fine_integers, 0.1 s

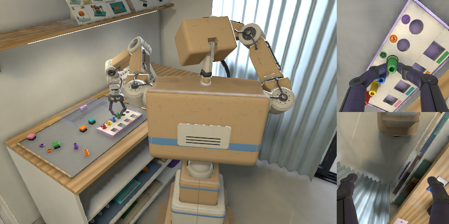R 407 -51 1080, 0 0 -100, 0 100 0, 126, tips 0 -74 146, 0 74 147. L 332 506 834, 0 2 -100, 18 -98 -2, 10, tips 0 12 146, 0 -14 146. Base. Camera -800 24 1600, 83 13 -54, 14 -99 -2
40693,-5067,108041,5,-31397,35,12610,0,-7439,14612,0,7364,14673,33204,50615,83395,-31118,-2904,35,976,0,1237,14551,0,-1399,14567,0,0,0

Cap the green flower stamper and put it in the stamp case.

40673,-5056,108055,5,-31395,33,12610,0,-7436,14613,0,7360,14675,33263,50596,82474,-31108,-2890,-26,0,0,-188,13905,0,761,13566,-20,15,2
